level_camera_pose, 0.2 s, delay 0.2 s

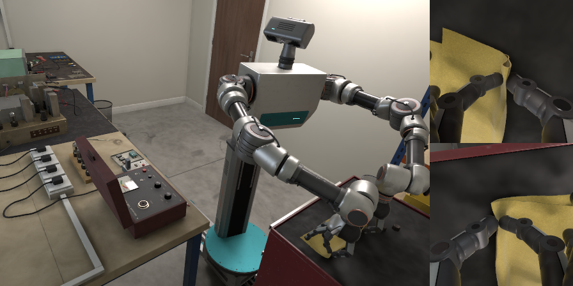R 456 691 614, -3 100 4, -61 -5 79, 0, tips 0 -12 144, 23 77 145, 0 5 145, -23 78 145. L 611 691 729, -3 100 4, 61 5 -79, 0, tips 0 12 144, 23 -78 145, 0 -5 145, -23 -77 145. Base. Camera 1682, 6 48 87, 99 -11 0
R614673404497600504439495579000t500500500i500500500m500500500r500500500 L653673432497600504561505421000t500500500i500500500m500500500r500500500 B500500500

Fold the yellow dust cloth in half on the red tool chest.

R619674397497600503439496579000t500507497m500489495 L657674426498600503561504421000t500493497m500511495r500499500
